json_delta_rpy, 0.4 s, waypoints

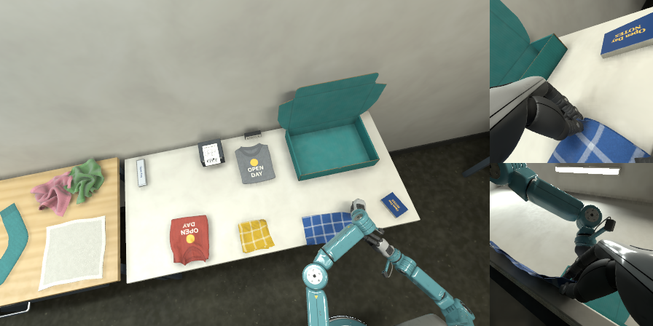R 587 -98 10, 73 60 -33, 25 21 94, 0, tips 15 39 125, 21 55 126, 4 53 126. L 696 -97 22, 0 0 -100, -91 41 0, 0, tips 15 -38 125, 22 -51 126, 4 -50 124. Base. Camera 430 408 1344, 43 -3 -90, -18 -98 -5

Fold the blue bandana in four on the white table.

{"right": {"position": {"x": -0.4, "y": -0.5, "z": -1.9}, "thumb": {"thumb_x": -0.1, "thumb_y": 5.0, "thumb_z": -1.0}, "index": {"index_x": 0.2, "index_y": -5.4, "index_z": -0.4}, "middle": {"middle_x": -0.2, "middle_y": -5.6, "middle_z": -0.9}}, "left": {"thumb": {"thumb_x": 0.8, "thumb_y": -9.9, "thumb_z": -3.2}, "index": {"index_x": -1.2, "index_y": 7.8, "index_z": -2.8}, "middle": {"middle_x": 0.1, "middle_y": 0.9, "middle_z": -0.4}}, "base": {"forward": 0.0, "left": 0.7, "turn_left": 0.0}}
